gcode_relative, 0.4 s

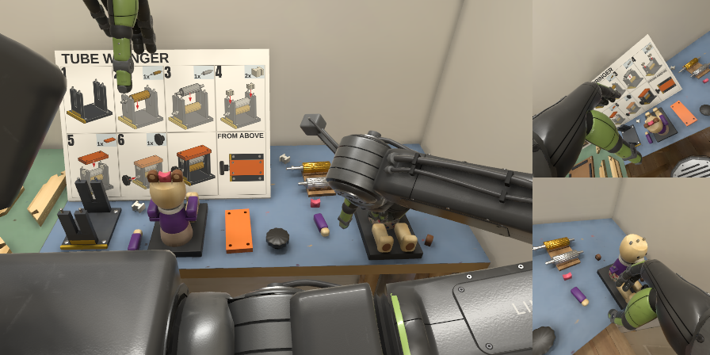R 353 -375 95, 22 15 -96, 56 -83 0, 41, tips 15 19 125, 24 75 125, 6 75 125, -10 40 66, -21 39 59. L 355 -63 361, 0 0 -100, -100 0 0, 96, tips 15 12 123, 21 -106 124, 4 -106 125, -13 -107 122, -28 -104 102. Camera -109 -205 546, 78 -3 -62, -4 -100 0

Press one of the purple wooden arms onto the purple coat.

T1 G91 G1 X5.1 Y17.8 Z2.4 A-0.5 B-0.2 C16.3 S46.3
T1 M100 (thumb) -0.1 -1.7 0.0
T1 M100 (index) 0.0 1.8 0.0
T1 M100 (middle) 0.0 1.9 0.0
T2 G91 G1 X-0.1 Y0.0 Z0.0
